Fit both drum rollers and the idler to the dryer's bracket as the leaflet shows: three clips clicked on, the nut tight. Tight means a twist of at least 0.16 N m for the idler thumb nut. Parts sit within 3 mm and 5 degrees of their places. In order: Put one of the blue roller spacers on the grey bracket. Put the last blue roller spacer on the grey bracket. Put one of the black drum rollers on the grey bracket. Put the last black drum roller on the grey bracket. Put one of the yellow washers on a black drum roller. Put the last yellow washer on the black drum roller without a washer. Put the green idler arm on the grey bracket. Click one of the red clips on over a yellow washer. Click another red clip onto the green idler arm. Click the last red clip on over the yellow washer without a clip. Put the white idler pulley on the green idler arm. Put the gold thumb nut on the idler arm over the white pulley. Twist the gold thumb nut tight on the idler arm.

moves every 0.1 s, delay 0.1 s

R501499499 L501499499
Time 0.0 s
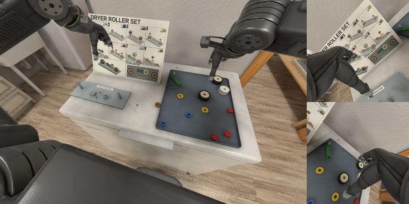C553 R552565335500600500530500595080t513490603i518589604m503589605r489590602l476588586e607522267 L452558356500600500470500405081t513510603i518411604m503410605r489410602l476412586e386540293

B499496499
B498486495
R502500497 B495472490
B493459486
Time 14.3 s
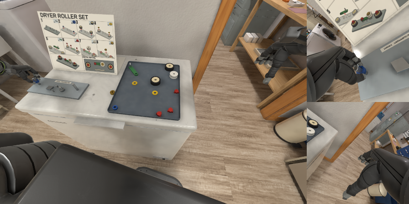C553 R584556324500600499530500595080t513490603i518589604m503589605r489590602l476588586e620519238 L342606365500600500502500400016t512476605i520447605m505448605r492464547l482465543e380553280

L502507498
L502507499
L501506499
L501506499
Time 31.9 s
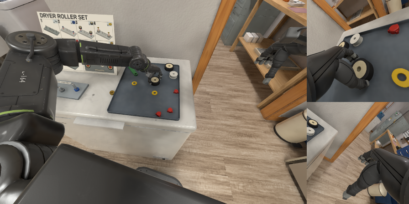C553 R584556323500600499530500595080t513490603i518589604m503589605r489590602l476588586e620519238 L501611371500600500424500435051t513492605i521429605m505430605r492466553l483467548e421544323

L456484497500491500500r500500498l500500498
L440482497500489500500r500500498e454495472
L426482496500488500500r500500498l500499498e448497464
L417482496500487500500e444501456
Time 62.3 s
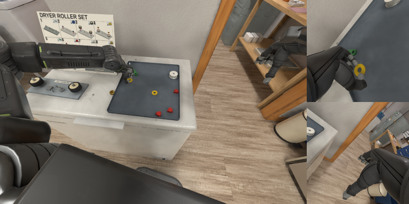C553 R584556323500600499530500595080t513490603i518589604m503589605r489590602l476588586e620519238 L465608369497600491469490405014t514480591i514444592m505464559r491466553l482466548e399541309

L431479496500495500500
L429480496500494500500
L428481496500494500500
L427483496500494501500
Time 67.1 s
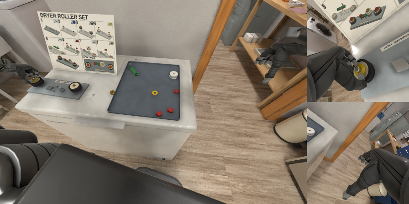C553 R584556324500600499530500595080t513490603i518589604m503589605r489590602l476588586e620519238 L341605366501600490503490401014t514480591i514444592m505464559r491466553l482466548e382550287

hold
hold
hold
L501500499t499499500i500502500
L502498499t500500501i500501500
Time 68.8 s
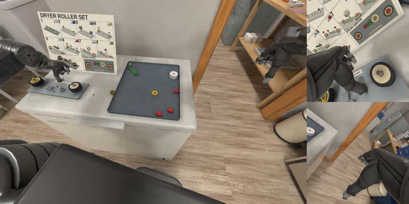C553 R584556324500600499530500595080t513490603i518589604m503589605r489590602l476588586e620519238 L394598361499600491502491400026t513487590i513434592m505464562r492466555l482467550e376556269

L593504490
L593506490
L593508489499501499500
L593509489
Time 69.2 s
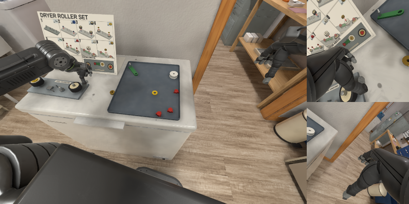C553 R584556324500600499530500595080t513490603i518589604m503589605r489590602l476588586e620519238 L423599359499600491502491400026t513487590i513434592m505464562r492467556l482467550e378553277

L592510489e530480559
L592510489500501499500e538479563
L591512489500501499500e548477565
L591513489
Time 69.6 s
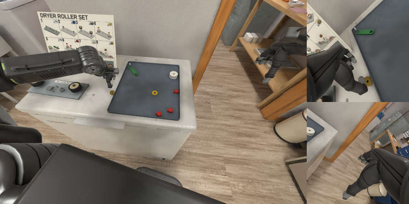C553 R584556324501600499530500595080t513490603i518589604m503589605r489590602l476588586e620519238 L453602356499600491501491400026t513487590i513434592m505464562r492467556l482467550e387547295

L590514489500501499500
L589515489e576485557
L582515490500501499500e575485547
L571514492500501499500e573483536
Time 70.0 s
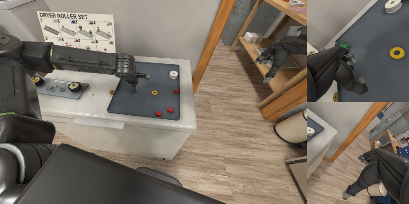C553 R584556324500600499530500595080t513490603i518589604m503589605r489590602l476588586e620519238 L482607353499600490500490400026t513487590i513434592m505464562r492467556l482467550e407541315

L556511494e559487524
L541509495
L525505497
hold
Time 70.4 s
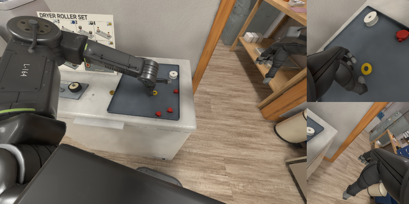C553 R584556323500600499530500595080t513490603i518589604m503589605r489590602l476588586e619519238 L500611351500600490500490400026t513487590i513434592m505464562r492467556l482467550e427537325

hold
hold
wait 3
L498500499
L497500500
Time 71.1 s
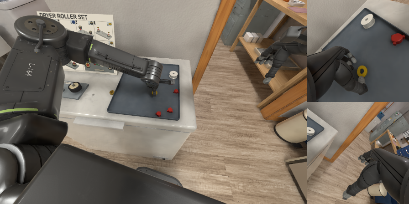C553 R584556323500600500530500595080t513490603i518589604m503589605r489590602l476588586e620519238 L502611351500600490499490400026t513487590i513434592m505464562r492467556l482467550e431537326

hold
hold
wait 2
L500503499
L500507499
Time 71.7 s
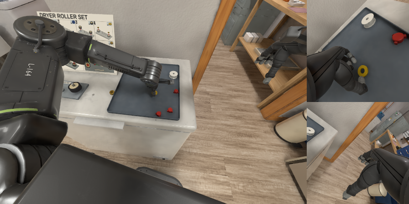C553 R584556323500600499530500595080t513490603i518589604m503589605r489590602l476588586e620519238 L501611351500600490499490400026t513487590i513434592m505464562r492467556l482467550e430537326

L500510499
L500509499
L500507500
hold
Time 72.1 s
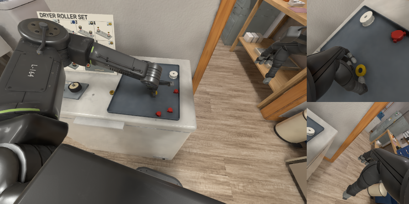C553 R584556323500600499530500595080t513490603i518589604m503589605r489590602l476588586e620519238 L501614351500600490499490400026t513487590i513434592m505464562r492467556l482467550e431538326

hold
L499501499
Lt500498500i500503499
Lt501496500i501505500
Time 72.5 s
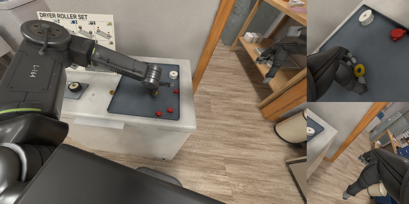C553 R584556323500600500530500595080t513490603i518589604m503589605r489590602l476588586e620519238 L501615351500600490499490400026t513487590i513434592m505464562r492467556l482467550e431539327

hold
Li500505500
Li500505500
Lt500498500i500505500
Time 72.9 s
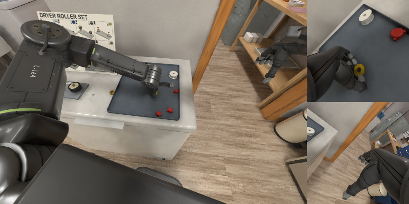C553 R584556323500600499530500595080t513490603i518589604m503589605r489590602l476588586e620519238 L501615351500600490499490400019t514483590i514441592m505464562r492467556l482467550e431539327

Lt500497500i501505500
Lt500496500i500505500
Lt500499500i500501500
Li500501499m500500499r500499499
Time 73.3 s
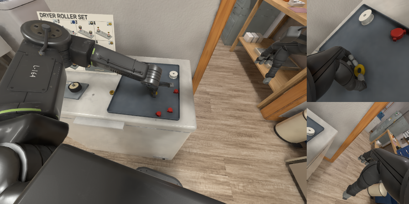C553 R584556323500600500530500595080t513490603i518589604m503589605r489590602l476588586e620519238 L501615351500600490499490400015t514481591i514445592m505464562r492467556l482467550e431539327

Lt500499499m500500498r500499498l500499499
Lt500498499i500503499l500499498
Lm500500498r500500498
hold
hold
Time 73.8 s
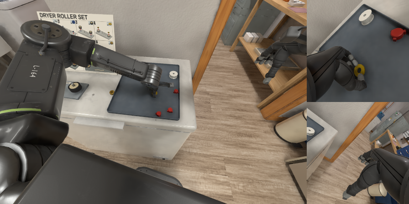C553 R584556323500600500530500595080t513490603i518589604m503589605r489590602l476588586e620519238 L501615351500600490499490400014t514481591i514444592m505464560r492466553l482466548e431539327

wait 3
L500499499
L500498499
L500496499
L500495499
L499494500
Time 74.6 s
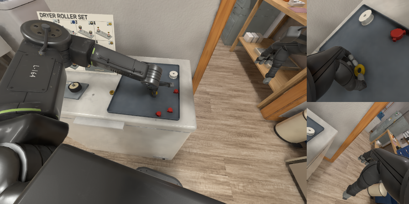C553 R584556323500600499530500595080t513490603i518589604m503589605r489590602l476588586e620519238 L502615351500600490499490400014t514480591i514444592m505464559r492466553l482466548e431539327

L498491500
L494486500
L488481499
L475479500e473487489
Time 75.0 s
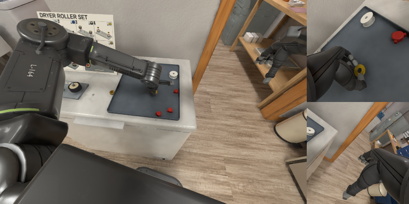C553 R584556323500600499530500595080t513490603i518589604m503589605r489590602l476588586e620519238 L501612351500600490499490400014t514480591i514444592m505464559r492466553l482466548e430538326

L462478501
L448478501
L438479501
L432482501
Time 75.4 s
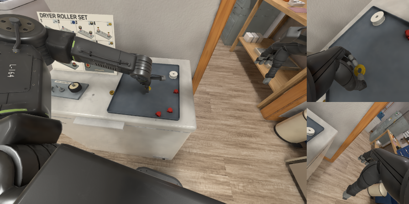C553 R584556323500600499530500595080t513490603i518589604m503589605r489590602l476588586e619519238 L491606352500600491499491400014t514480591i514444592m505464559r492466553l482466548e419535321

L429484501e438508455
L428487501e440513450
L428488502
L428489502
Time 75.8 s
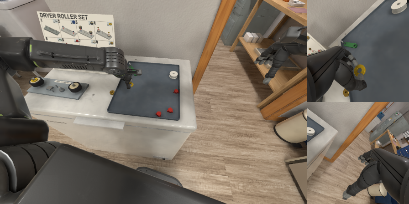C553 R584556323500600499530500595080t513490603i518589604m503589605r489590602l476588586e620519238 L469600353501600491499491400014t514480591i514444592m505464559r492466553l482466548e398537307

L427490502
L427492502
L428493502
L428494502
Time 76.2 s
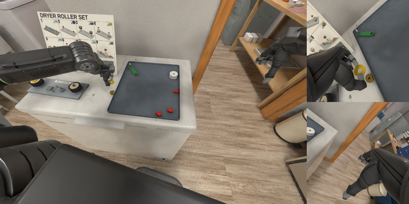C553 R584556324500600499530500595080t513490603i518589604m503589605r489590602l476588586e620519238 L445597354501600490499490400014t514480591i514444592m505464559r492466553l482466548e383546289

L427495503
L427498502
L428501502
L434504501
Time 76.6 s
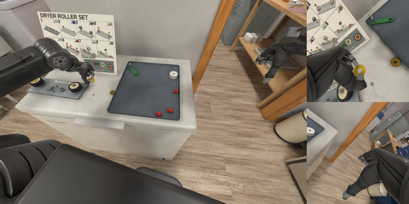C553 R584556324500600499530500595080t513490603i518589604m503589605r489590602l476588586e620519238 L422595355501600490499490400014t514480591i514444592m505464559r492466553l482466548e377555274

L443506501e497514479
L456508501
L468509500
L481507500
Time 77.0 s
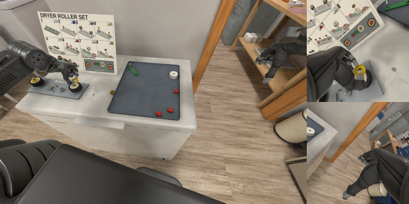C553 R584556324500600499530500595080t513490603i518589604m503589605r489590602l476588586e620519238 L403597356501600490499490400014t514480591i514444592m505464559r492466553l482466548e376560267

hold
L497501499
hold
hold
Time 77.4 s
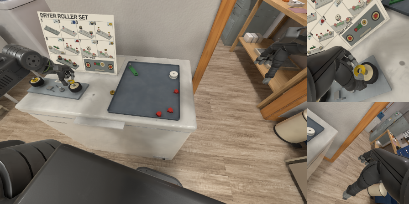C553 R584556324500600499530500595080t513490603i518589604m503589605r489590602l476588586e620519238 L398599356500600490499490400014t514480591i514444592m505464559r492466553l482466548e376561265

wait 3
L502498498
hold
hold
L501499499
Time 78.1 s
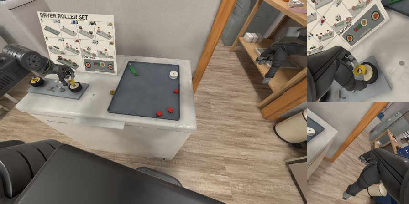C553 R584556324500600499530500595080t513490603i518589604m503589605r489590602l476588586e620519238 L398599356500600490499490400014t514480591i514444592m505464559r492466553l482466548e376561265

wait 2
L500499499500500492500
L499499499500499485500
L498499499500498481500
L498499499500498483500
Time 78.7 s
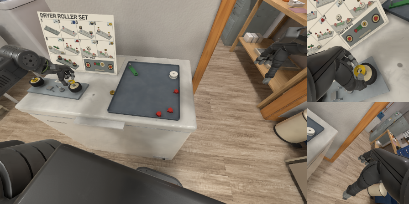C553 R584556324500600499530500595080t513490603i518589604m503589605r489590602l476588586e620519238 L398599356510599490499490401014t514480591i514444592m505464559r492466553l482466548e376561265

L499499499501499488500
hold
hold
hold
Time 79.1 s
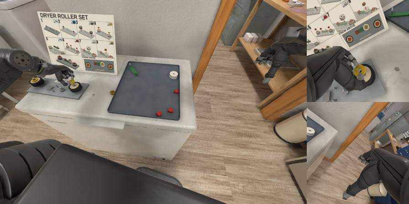C553 R584556324500600499530500595080t513490603i518589604m503589605r489590602l476588586e620519238 L398599356523597491499491400014t514480591i514444592m505464559r492466553l482466548e376562263

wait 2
L501501499
L501503498
L501505498
L501506498
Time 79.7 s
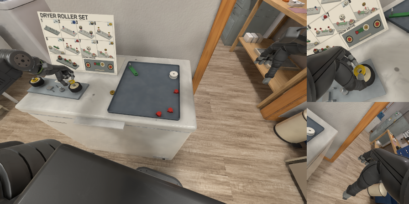C553 R584556324500600499530500595080t513490603i518589604m503589605r489590602l476588586e620519238 L398599356523597491499491400014t514480591i514444592m505464559r492466553l482466548e376563263

L500507498
L500507499
L500507499
L501506499
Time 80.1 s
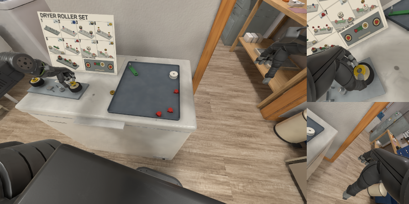C553 R584556324500600499530500595080t513490603i518589604m503589605r489590602l476588586e620519238 L398602356523597491499491400014t514480591i514444592m505464559r492466553l482466548e376563263

L501506499
L501507499
L500507499
L500506499
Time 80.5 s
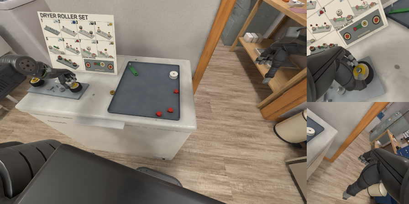C553 R584556324500600499530500595080t513490603i518589604m503589605r489590602l476588586e620519238 L398604356523597491499491400014t514480591i514444592m505464559r492466553l482466548e376563263

L500504499
hold
hold
hold
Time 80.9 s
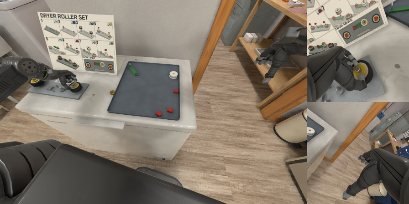C553 R584556324500600500530500595080t513490603i518589604m503589605r489590602l476588586e620519239 L398606356523597491499491400014t514481591i514445591m505464559r492466553l482466548e376563263

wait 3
Li500501500
L501498498t500499500i500501500e501504502
L503490496499501500500t500501500i500499500
L508482493500503501500t500502500i500498500
L523477485503509505500t500503500i500497500
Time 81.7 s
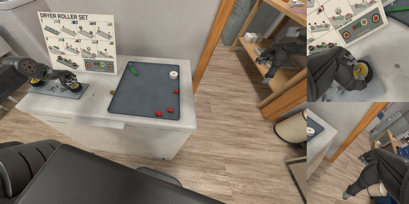C553 R584556324500600499530500595080t513490603i518589604m503589605r489590602l476588586e620519238 L398605356523597491499491400014t514480591i514444592m505464559r492466553l482466548e376563263

L540477480506515510500t499505500i499494500m500500501r500500501l500500501
L558480486509520514500t499506500i499492500m500500502r500500502e500497504
L571483499510522515500t499503500m500500502e501487523
L576487518509523512500m500500502l500500501
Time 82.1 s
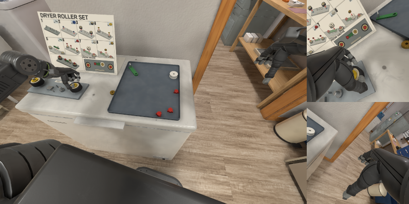C553 R584556324500600499530500595080t513490603i518589604m503589605r489590602l476588586e620519239 L409599351513599493486495401023t513486591i514438592m505464560r492466554l482467548e376564261

L575491533506523508500r500500501
L570495546503523504500
L565498554501522501500
L560501560501522500500
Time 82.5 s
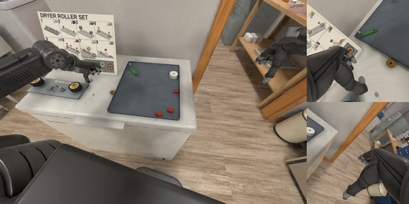C553 R584556324500600499530500595080t513490603i518589604m503589605r489590602l476588586e620519238 L432595360500600499462499408025t513487591i513435592m505464562r492466555l481467549e378553278

L556504564501522499500e551464576
L552507568501522499500
L549511569502522500500
L543515564502522499500
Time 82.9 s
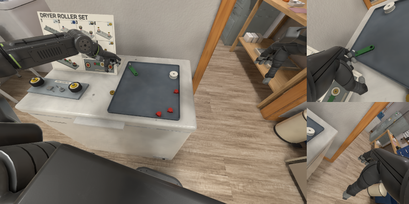C553 R584556324501600500530500595080t513490603i518589604m503589605r489590602l476588586e620519238 L450597380500600498440498420025t513487591i513435592m505464562r492466555l481467549e393541302

L537519555502520499500
L528520540502517498500
L520520527502513499500
L511514514502508499500
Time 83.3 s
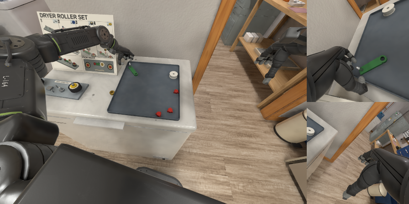C553 R584556323500600500530500595080t513490603i518589604m503589605r489590602l476588586e620519238 L462602398499600498423498436025t513487591i513435592m505464562r492466555l481467549e413545319

L505508507
hold
hold
hold
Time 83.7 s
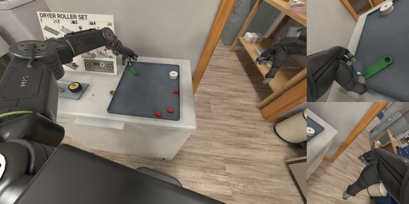C553 R584556323500600500530500595080t513490603i518589604m503589605r489590602l476588586e620519238 L465606402500600499419499442025t513487591i513435592m505464562r492466555l481467549e419549323

hold
hold
hold
L499499498
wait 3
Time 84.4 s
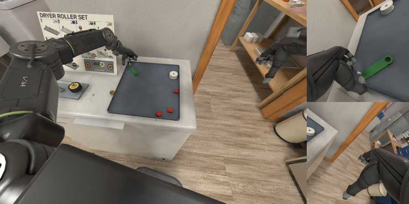C553 R584556323500600499530500595080t513490603i518589604m503589605r489590602l476588586e620519238 L465606402500600499419500442025t513487591i513435592m505464562r492466555l481467549e418549323

hold
Lt501501503i500497504m500500504
Lt501507509i501490511m499495519
Lt502516512i502482512m499481535
Lt499521509i504482507m501454537
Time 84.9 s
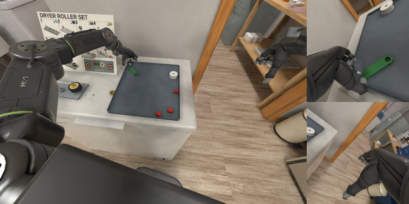C553 R584556323500600499530500595080t513490603i518589604m503589605r489590602l476588586e620519238 L465606402500600499419500442035t514491597i513426600m504462575r492466555l481467549e418549323

Lt499516504m501456523
Li502498501m501467507
Lt499503499i503499500m500485499
hold
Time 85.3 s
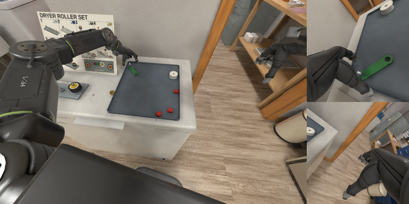C553 R584556323500600499530500595080t513490603i518589604m503589605r489590602l476588586e620519238 L465606402500600499419500442081t513510603i517412605m505414606r492466555l481467549e418549323

hold
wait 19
L500501498500501500500t500496501i500501500m500502500l501501501
L501503497500502500500t500488502i500507501m500507501
L501505496t500483501i500512500m500513500
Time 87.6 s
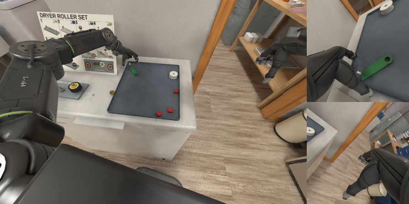C553 R584556323500600499530500595080t513490603i518589604m503589605r489590602l476588586e620519238 L465606402500600499418500442081t512509604i520414605m505412605r492466555l482467550e418549323

L502505496500502500500m500512500
L502505495501502500500t500490500m500511500
L502505495500502500500t500493500i500506499m500512500
L501506495500502500500t500492500i500512500m500511500
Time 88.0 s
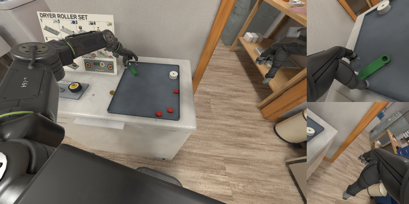C553 R584556323500600499530500595080t513490603i518589604m503589605r489590602l476588586e620519238 L465608401500600500417500444054t512492605i520425605m505427605r492466555l482467550e418550323

L501506496500502500500t500493500i500503501m500500499l500500499
L501508497t500499500i500501500m500501500
L501509498t500497500i500504500m500505500
L501508498t500497500i500505500m500505500
